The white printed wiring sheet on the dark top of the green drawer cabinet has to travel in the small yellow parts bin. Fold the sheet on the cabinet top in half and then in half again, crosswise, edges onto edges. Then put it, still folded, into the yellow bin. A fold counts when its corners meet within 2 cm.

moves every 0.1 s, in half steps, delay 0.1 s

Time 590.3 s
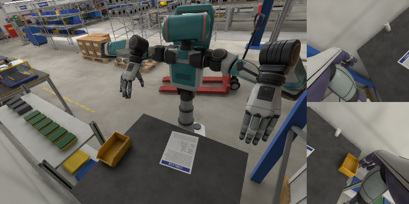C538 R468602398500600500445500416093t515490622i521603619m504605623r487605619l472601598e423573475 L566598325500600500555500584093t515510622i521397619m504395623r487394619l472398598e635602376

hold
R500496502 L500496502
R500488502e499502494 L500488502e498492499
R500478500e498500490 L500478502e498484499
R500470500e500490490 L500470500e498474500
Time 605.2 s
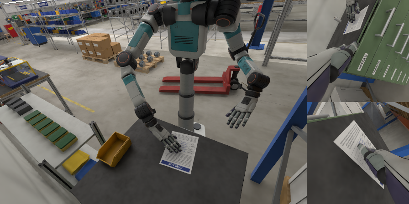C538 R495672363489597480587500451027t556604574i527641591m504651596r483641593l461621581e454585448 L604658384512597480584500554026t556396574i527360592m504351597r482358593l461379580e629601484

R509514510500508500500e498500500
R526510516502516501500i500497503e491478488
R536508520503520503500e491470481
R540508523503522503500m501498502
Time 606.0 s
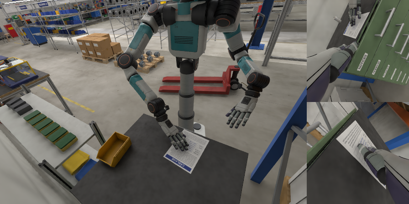C538 R508674370486597482572497430028t556604574i526642589m503651594r483641593l461621581e454588452 L604658385512597480584500555026t556396574i527360592m504351597r482358593l461379580e630601484

R569508529503536505500i503494507m503496505
R573508530503536505500i503494507m503496505
R574508528503536505500i503494507m503496505e570550516
R574508526505536505500m503496506e576542509
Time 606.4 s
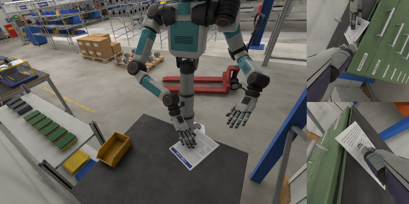C538 R523673376483598486550497414027t556604574i526641591m503650596r483641593l461621581e464603461 L604658385512597480584500555026t556396574i527360592m504351597r482358593l461379580e630601484

R575508523505534505500i503494507m504496505e583540505
R577508523505534505500e589534502
R577508521507536504500e594526496
R576510519507536504500e590510481
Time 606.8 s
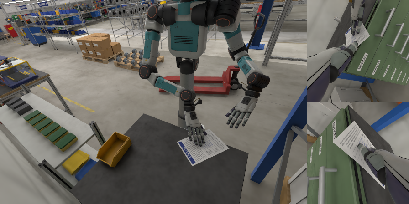C538 R539673381480598491525497403026t556604574i527640592m504649597r483641593l461621581e481612464 L604658385512597480584500555026t556396574i527360592m504351597r482358593l461379580e630601484

R559510515507526504500e566498474
R529508508507512504500e533496482
hold
hold
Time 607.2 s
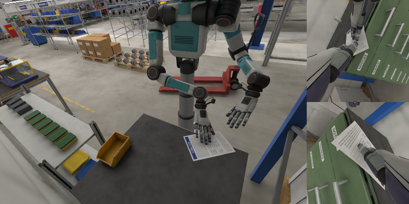C538 R550673383478597495509497400026t556604574i527640592m504649597r483641593l461621581e494613462 L604658384512597480584500555026t556396574i527360592m504351597r482358593l461379580e629601484

Ri503494507
R499502502
R498490499i502494507
R490474494507496503500i501495505
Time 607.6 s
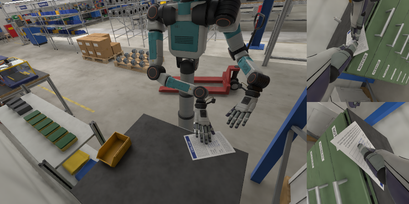C538 R550672383478597496509498400025t556604574i529639593m506648599r483641593l461621581e494613462 L604658385512597480584501554026t556396574i527360592m504351597r482358593l461379580e630601484

R482456494504490501500m500500501
R468458493502480500500i498501498m498503497
R453480493500470502500i498504495m497503496
R446496488500466500500i498505495
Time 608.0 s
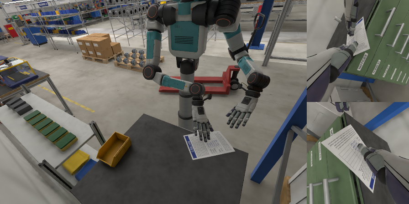C538 R544665381478597495521500402023t556604574i528636597m506648599r483641593l461621581e487611460 L604658384512597480584501555026t556396574i527360592m504351597r482358593l461379580e630601484

R443502487500464500500i499503497m499502497e424468493
R445502486500464500500
R447502484502464500500 L500500500
R448504481502464500500m500499500
